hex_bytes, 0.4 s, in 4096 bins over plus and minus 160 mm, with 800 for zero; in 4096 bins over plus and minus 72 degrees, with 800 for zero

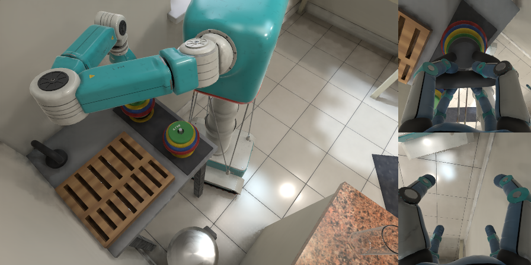R 110 1002 1042, 0 100 0, -22 0 98, 109, tips 0 -61 123, 61 0 123, 0 62 124, -61 0 123. L -241 686 595, 0 100 0, -62 0 79, 34, tips 0 24 122, 22 0 121, 0 -24 122, -21 0 121. Base. Camera 1670, 2 88 47, 100 -2 0

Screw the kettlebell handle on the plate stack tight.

800800800800800800229800800800800800800800800800800800800800800800803800BC1D96800800800800800800800800800800800800800800800
